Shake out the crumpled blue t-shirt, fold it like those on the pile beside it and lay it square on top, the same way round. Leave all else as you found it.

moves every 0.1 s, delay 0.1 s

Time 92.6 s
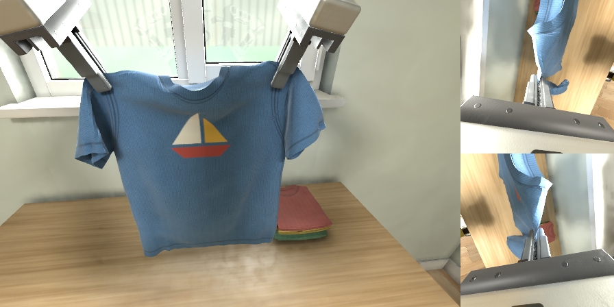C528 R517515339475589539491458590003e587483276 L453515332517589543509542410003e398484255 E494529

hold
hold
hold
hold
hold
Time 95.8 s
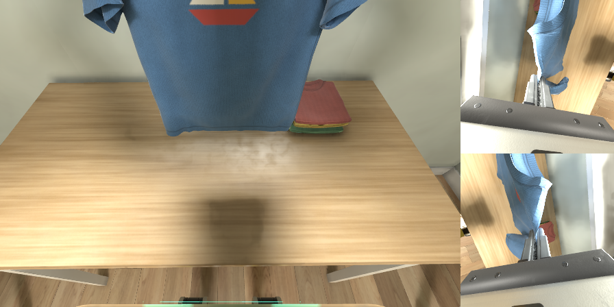C554 R528506343479589541499458591003e591474273 L463506343521588542500543410003e402476271 E500554

R500507526505500500500 L500507526505500500500
R500508533506500500500 L500508533506500500500
R500508535507500500500 L500508536507500500500
R500508536507500500500 L500508536507500500500
R500508535507500500500e491505513 L500508535507500500500e510504514
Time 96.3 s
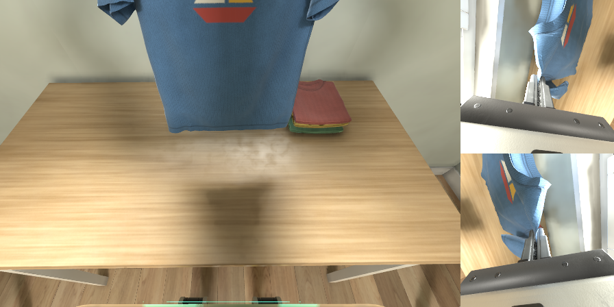C554 R528511360479584551499448585003e588478280 L463511360521583551500552415003e405479278 E500554

R500508535507500500500e490505513 L500508535507500500500
R501508535507500501500e490508514 L500508535507500500500
R500508535507501501500e490510515 L500509535507500500500
R500508535507501500500e489510515 L500508536507500500500
R500507535507500500500 L500508535507500500500
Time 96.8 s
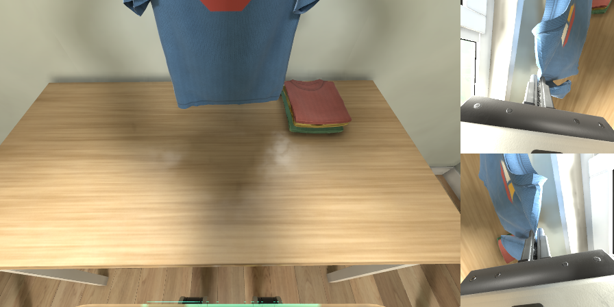C554 R528515380479577561500438578003e582482289 L463515380521576561500563422003e411483287 E500554

R500507535507500500500 L500508535507500500500
R500508535507500500500 L501508535507500500500
R500508535508500500500 L500508535507500500500
R500507534507500500500 L500507534507500500500
R500505527506500500500 L500506527506500500500
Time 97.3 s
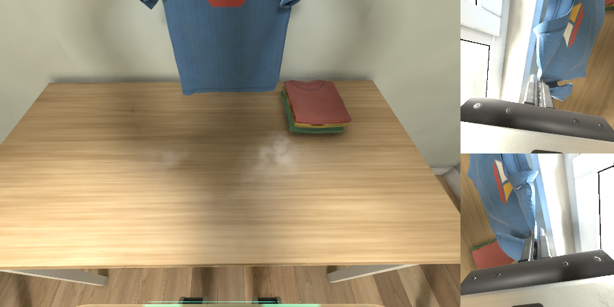C554 R528520399479568570500429570003e574490298 L463520399521568570500572430003e419491296 E500554

R500504519504500500500 L500504519504500500500
R501501510 L500501510
hold
R500500499501501500500
L500500499501499500500
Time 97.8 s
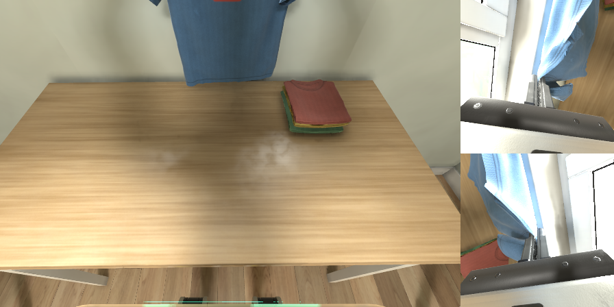C554 R528521404479566572500426567003e571493300 L463521404521566572500574433003e422494299 E500554

hold
L500500500500500500500
hold
hold
hold
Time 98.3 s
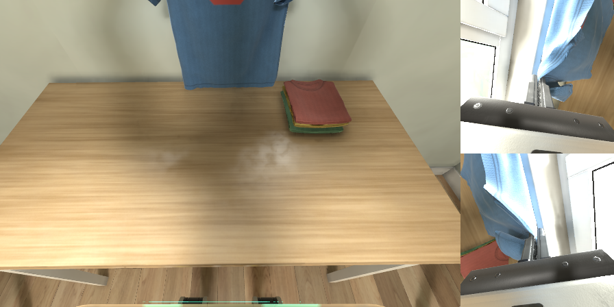C554 R528521404480566573500426567003e571493300 L463521404521565573500574433003e422493299 E500554

R500506496 L500506495
R500513490500499501500 L500514490
R500520484 L499520484
R500526479e517492489 L499526479e482493488
R500529476499500500500 L499529476499500499500e482495489
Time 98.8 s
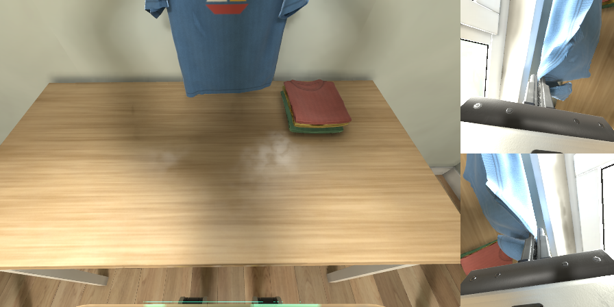C554 R528529398479565573500426567003e578491297 L463530398520565573500575433003e415491295 E500554

R500528475498500500500e516497492 L500528475498500499500e481502492
R500527475498500500500e518504494 L500527475497501500500e481506493
R500528475497500500500e518508496 L500527475497501500500e482509494
R500527474e517509496 L500526474498500500500e484507494
R500526474498500500500e515507496 L500526473498500500500e486505494
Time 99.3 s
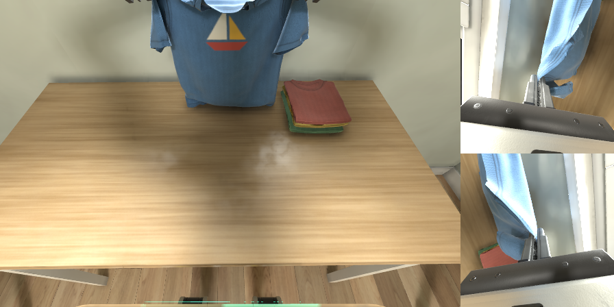C554 R528545384479568570500428569003e587492293 L463545384521568570500572431003e405494291 E500554

R500526473497500500500e516510497 L500527473497500500500e485511495
R500526473497500500500e515512497 L500527473497500500500e485513496
R500526473497500500500 L500526473497500500500e487510495
R500525473 L500525473
R500526472498500500500 L500526473498500500500
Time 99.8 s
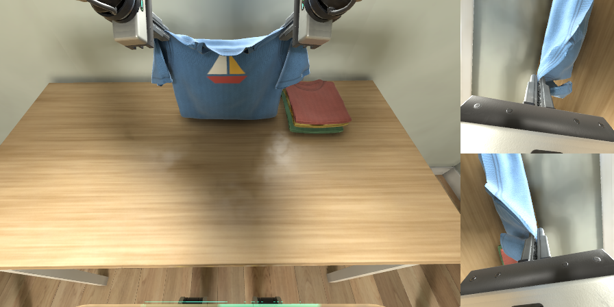C554 R528558370478571567500431572003e594497291 L463558370521571568500569428003e399498289 E500554

R500526472497500500500 L500526473497500500500
R500526473497500500500 L500525472497500500500
R500526473497500499500 L500526472497500500500
R500526473 L500526473497500500500e490520498
R500526473498500500500 L500526473
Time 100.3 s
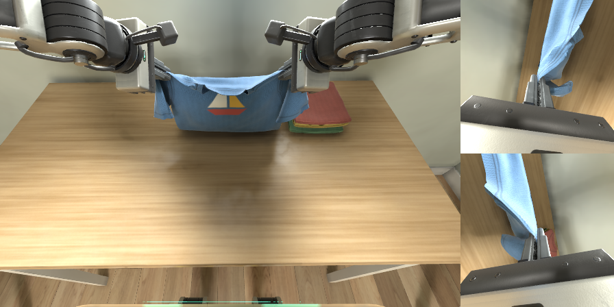C554 R528573353479574564500434575003e599504290 L463573353522574564500565424003e392507286 E500554

R500526473497500500500e510520500 L500526473498500500500
R500526474497500500500e508522501 L500526474497500500500
R501527474498500500500 L500528474
R500528474498500500500 L500528474498500501500e495522500
R500528474497500500500 L500528474497500500500e494526498
